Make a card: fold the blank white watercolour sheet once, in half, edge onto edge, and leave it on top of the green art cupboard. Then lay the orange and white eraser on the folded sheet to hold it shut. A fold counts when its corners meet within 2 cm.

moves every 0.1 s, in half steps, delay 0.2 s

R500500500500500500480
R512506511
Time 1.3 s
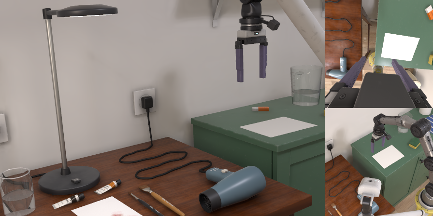C513 R569560562500600500584500554080e609469507

R534516525500502500500
R556528540500504500500
R570536552500504500500
R574548555500504500500
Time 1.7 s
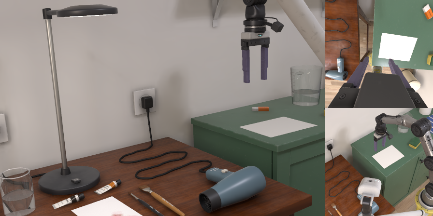C513 R574562565500600500585500553060e610470509

R570558552
R556564542502502499500
R539566527502502499500
R522554516
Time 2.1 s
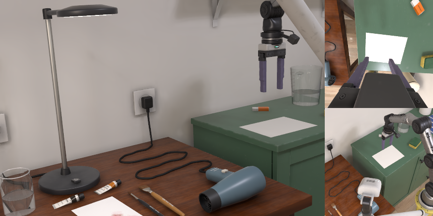C513 R590573577499600500586501551060e615474518

R511536509
R506518504
R503506501
R501500502500502500500
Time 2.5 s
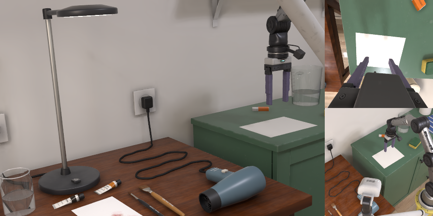C513 R594584580500600500587500550060e615479524

hold
hold
hold
R499522498
R499546498
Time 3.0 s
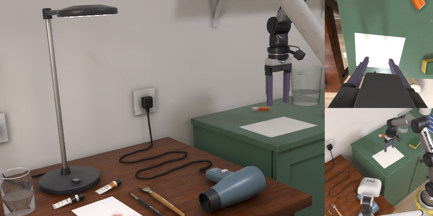C513 R594584581500600500587500549060e615479525

R499562498
R500564500
R500554500
R502540499
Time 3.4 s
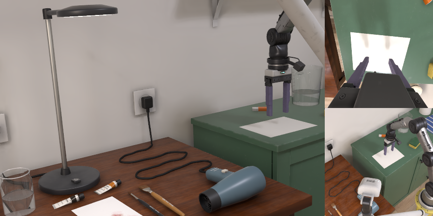C513 R594594580500600500587500549060e614483528

R500526500
R497516499
R487508494
R475504483
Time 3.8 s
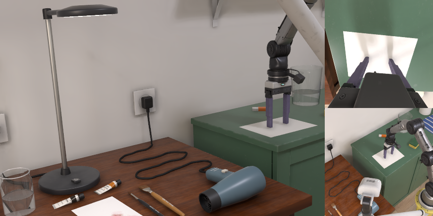C513 R594602580500600500587500549060e613488532

R461504473500496500500
R451504466
R448504465498496501500
R452504470498496501500
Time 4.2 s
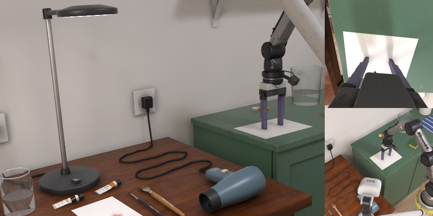C513 R588602577500600501586500551060e610488530

R463504477
R475504481500498500500
R487502487
hold
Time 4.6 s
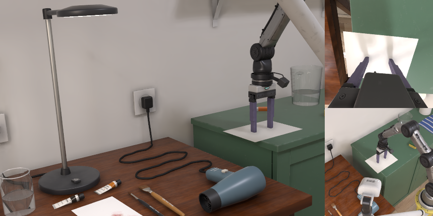C513 R579602571500600500585500552060e604487527

hold
hold
R500490500500500500490
R497474497501500497490
R482458489508500487485
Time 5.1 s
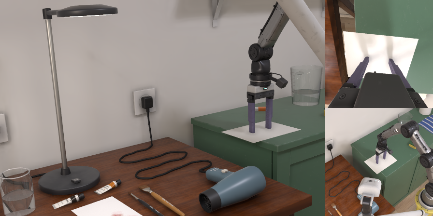C513 R578602570500600500585500553060e603487526

R463452477514500472500
R446456465522500459500
R435464459530500452500
R431476458533500449500
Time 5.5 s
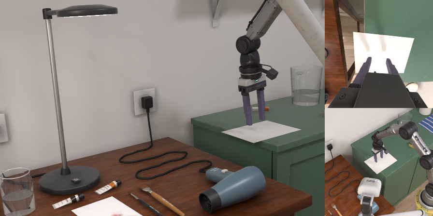C513 R572593566514599508584484552044e599484520

R433486459533500447500
R437504462533500447500
R442522465533502449500
R454538471531502447500
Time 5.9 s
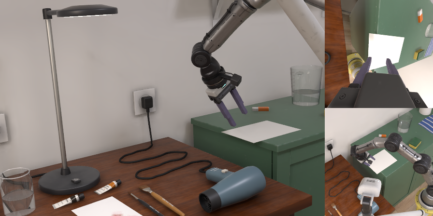C513 R557589557550581532568441543044e578491508

R473546482530500450500
R512546504520500466500
R545536527511500482500
R553524533
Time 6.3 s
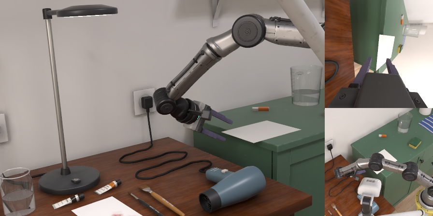C513 R549597552575548547540412525044e556519502

R547514526
R534508518
R521504512500500500500
R508502506
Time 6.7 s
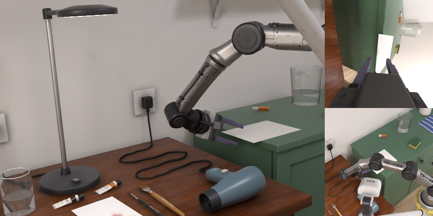C513 R560602558577542548536409522044e557524506

R503500501
hold
R500500500
R500500500500500500460
R500500500500500500460
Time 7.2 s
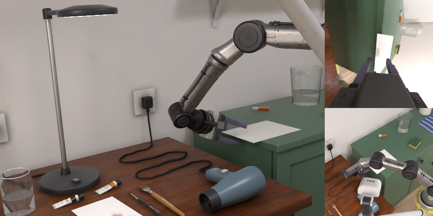C513 R561602559577542548536409522044e558523507

R500500500500500500461
hold
hold
hold
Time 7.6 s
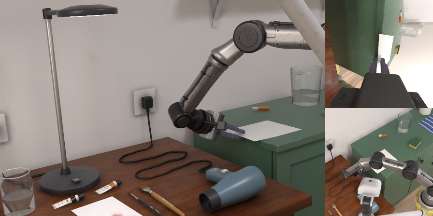C513 R561602559577542548536409522003e558523507

R500498500
R503474501496500508500
R505446503491500516500
R509420508485500524500
R516404511479500532500
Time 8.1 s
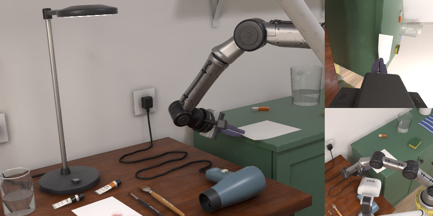C513 R562600560576544548538410523002e559520507

R527398516476500540500
R534402520471500546500
R539412523470502548500
R542422526470502548500
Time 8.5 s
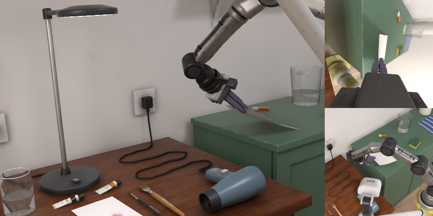C513 R565580562562567539557426536001e575493507

R543438528473500545500
R542454526476500540500
R534468520482500529500
R523480513487498519500
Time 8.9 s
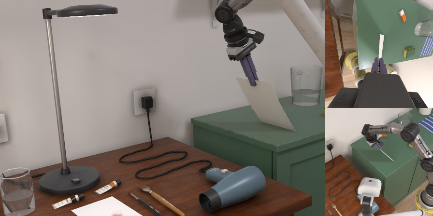C513 R574563568533592521578461548001e599474507

R511490507
R503498503499500503500
hold
hold
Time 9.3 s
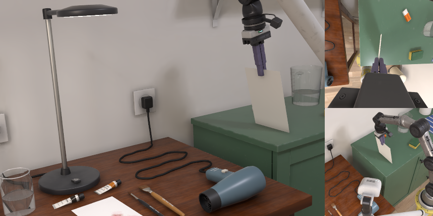C513 R580558571518598511583479552001e608470509

R500502500500500500510
hold
hold
hold
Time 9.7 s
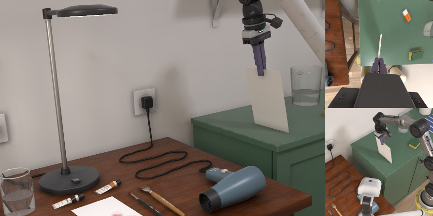C513 R580558571517598511583479552005e608470509

R500502500
R503516501
R507534502
R510552505
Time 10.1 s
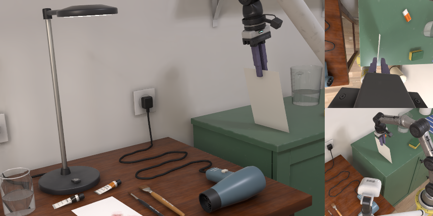C513 R580559571517598511583479552012e608470509

R511562507
R511562507
R508554506
R506540504
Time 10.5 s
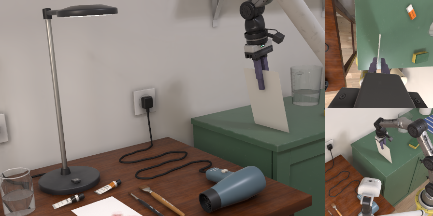C513 R582570572518598511583479552012e607473512

R505526503
R503512501
R500504500
hold
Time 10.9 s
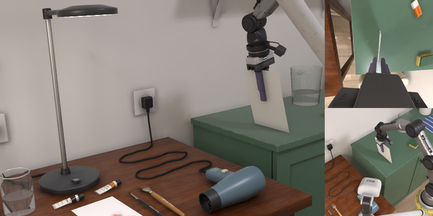C513 R583578573517598511583479552012e606476515

hold
R500500500500500500488
hold
hold
hold
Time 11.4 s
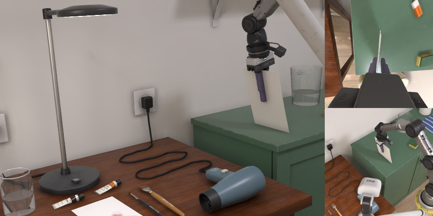C513 R583579573517598511583479552006e606477515

R497502499
R487514492501500497500
R471530484
R463548477496500506500
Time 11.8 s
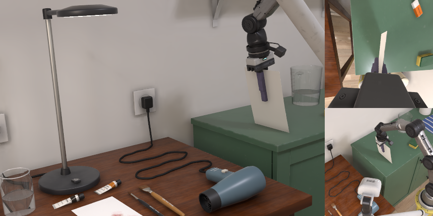C513 R583579573517598511583479552002e606477515

R462560475487500519500
R468558479477500537500
R478552486469500551500
R487538492466500556500
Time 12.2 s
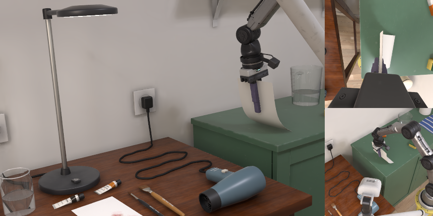C513 R576588568513599508584485552002e601481518

R490524495467500558500
R492516496467500558500
R493512498466500556500
R494508500468500555500
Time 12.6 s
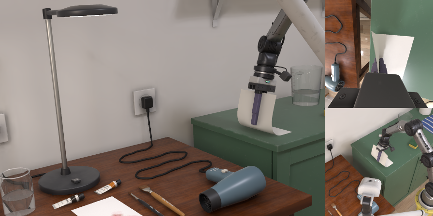C513 R573597566474595483581531550002e610487529

R496506499468500555500
R497504499470500550500
R499502498475500544500
R499502498482500534500
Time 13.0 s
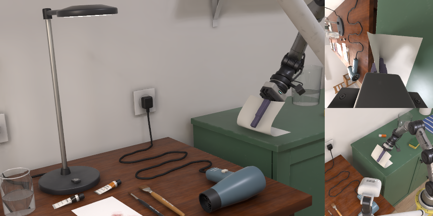C513 R572599566439570462559572537002e620501543

R499502498486500522500
R499502496491498511500
R499502496498498501500
R499502496509498482500
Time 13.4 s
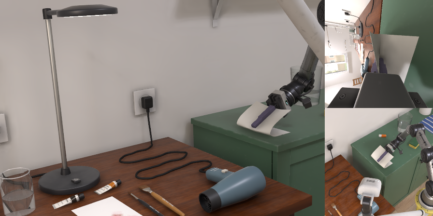C513 R572599566424545454538589524002e625513550

R497502497520500466500
R497502499530500450500
R499502498535498440500
R501502497537498435500
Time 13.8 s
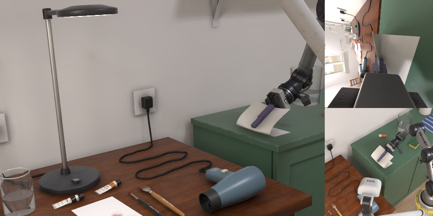C513 R572599566429556457547583530002e623508547

R502500499539500434500
R501500502538500437500
R501500502537500441500
R500500500534500444500
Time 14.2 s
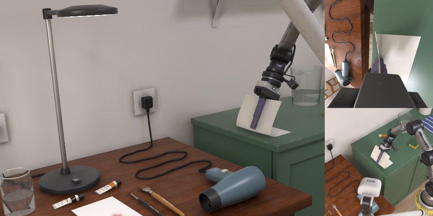C513 R572600565465591478577541548002e612490532

R501498502533500447500
R501500502526502458500
R501500502519502470500
R503500501511500484500
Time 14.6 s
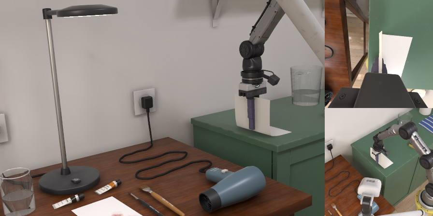C513 R571599565507600504584492553002e598486521

hold
hold
R500500500500500500510
hold
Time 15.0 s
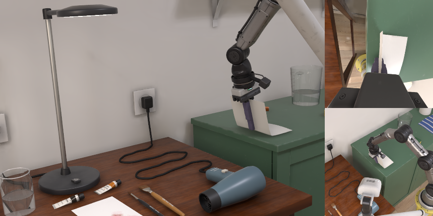C513 R572599566521597513582476552002e593487519

hold
hold
hold
R498490501
R495478497
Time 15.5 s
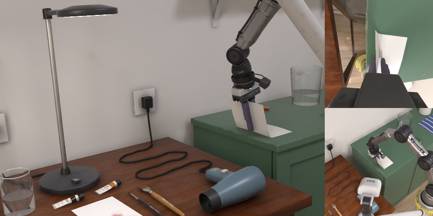C513 R571599566521597513582476552012e593487519

R494472496
R494474496
R497482499
hold
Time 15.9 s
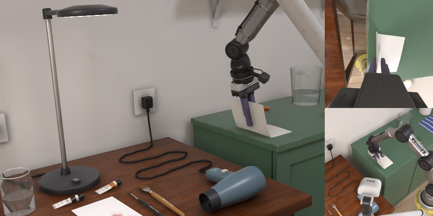C513 R571595565520597513582476552012e594485517

R500500500
hold
R500500500500500500488
hold
hold
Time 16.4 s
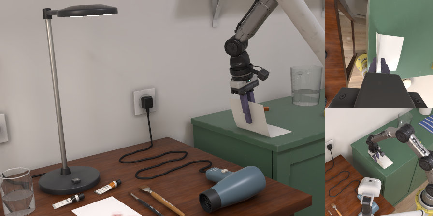C513 R570593565520597513582476552012e594484516

hold
hold
R500502500493500511500
R500504500485500524500
R503506501477500537500
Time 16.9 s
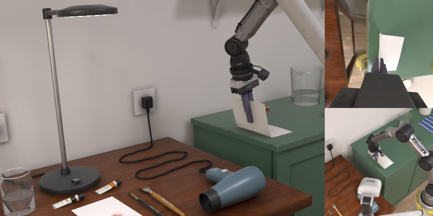C513 R570593565520597513582476552002e594484516

R504508501470500548500
R504508501467500551500
R504512499467500551500
R502516499467500553500
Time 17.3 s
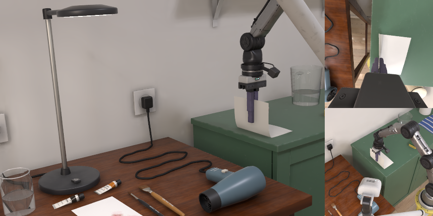C513 R571594565494600497585507553002e603483521

R502518499467500553500
R502518499467500553500
R502518499469500553500
R500516500472500548500
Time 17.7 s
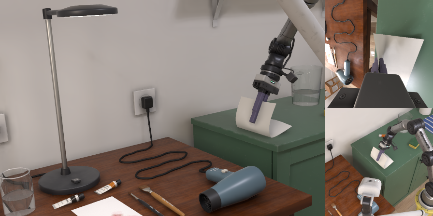C513 R571595566457586473573551546002e615490534

R499514498474500541500
R501512496479500532500
R500510494484500522500
R498508494491500511500
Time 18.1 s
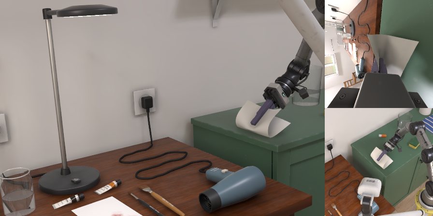C513 R572597566431558457549581531002e623505546

hold
R499506496504498488500
R499504496511498475500
R498500494519500462500
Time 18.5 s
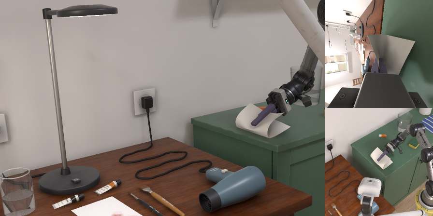C513 R572598566424547454539588525002e625512550

R500500494526500453500
R501500496528498451500
R501500496526498451500
R501500496522500459500
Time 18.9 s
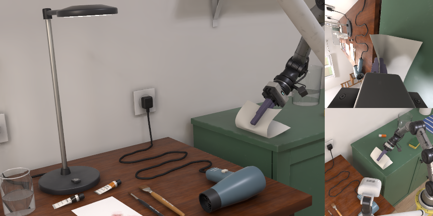C513 R571597566438569463559572537002e621499542

R501500496517500469500
R501502497511500482500
hold
hold
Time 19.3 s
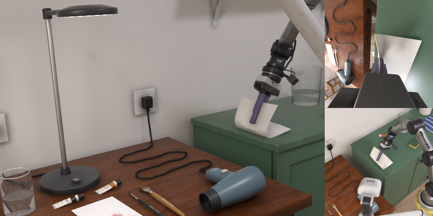C513 R571596566461589476575546547002e614489532

hold
R504494501499498498540
R509482501499498498540
R513466506499500498540
